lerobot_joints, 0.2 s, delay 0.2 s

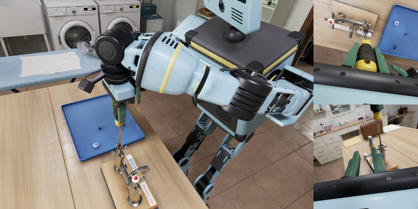R joints 74 65 -66 130 96 -7 -23, 448 -97 1091, 43 90 -8, 90 -43 0, 26. L joints 131 3 -92 54 -73 101 -132, 566 23 1164, -1 1 -100, -7 -100 -1, 32. Torso joints 455. Base. Camera 755 427 1563, -49 -61 -63, -82 57 9
{"right_j1.pos": 74.3, "right_j2.pos": 64.8, "right_j3.pos": -65.9, "right_j4.pos": 130.0, "right_j5.pos": 95.9, "right_j6.pos": -7.5, "right_j7.pos": -23.3, "right_grip.pos": 24, "left_j1.pos": 130.7, "left_j2.pos": 3.4, "left_j3.pos": -92.5, "left_j4.pos": 54.3, "left_j5.pos": -72.7, "left_j6.pos": 101.1, "left_j7.pos": -132.1, "left_grip.pos": 29, "t1.pos": 455.3, "forward.pos": 0.0, "left.pos": 0.0, "turn_left.pos": 0.0}

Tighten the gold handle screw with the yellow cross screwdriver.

{"right_j1.pos": 74.3, "right_j2.pos": 64.7, "right_j3.pos": -66.0, "right_j4.pos": 130.0, "right_j5.pos": 95.8, "right_j6.pos": -7.5, "right_j7.pos": -23.3, "right_grip.pos": 24, "left_j1.pos": 131.8, "left_j2.pos": 3.2, "left_j3.pos": -95.0, "left_j4.pos": 54.0, "left_j5.pos": -70.1, "left_j6.pos": 99.7, "left_j7.pos": -82.2, "left_grip.pos": 0, "t1.pos": 455.3, "forward.pos": 0.0, "left.pos": 0.1, "turn_left.pos": 0.0}
